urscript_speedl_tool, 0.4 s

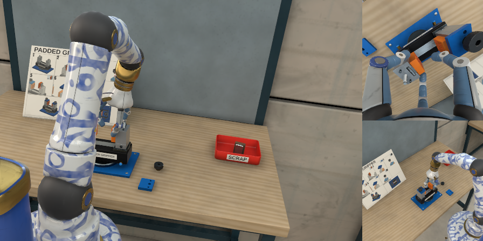R -176 561 1025, -24 97 2, -38 -11 92, 55, tips 0 -38 147, 25 14 145, -34 21 147. Camera 706, 5 45 89, 99 -10 0

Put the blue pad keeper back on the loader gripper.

speedl(in_tool([0.014, -0.007, -0.102, 0.01, -0.04, -0.08]), a=5)
rq_move(144)
set_thumb([0.000, 0.000, 0.000])
set_index([0.005, 0.003, 0.003])
set_middle([0.004, -0.004, -0.001])
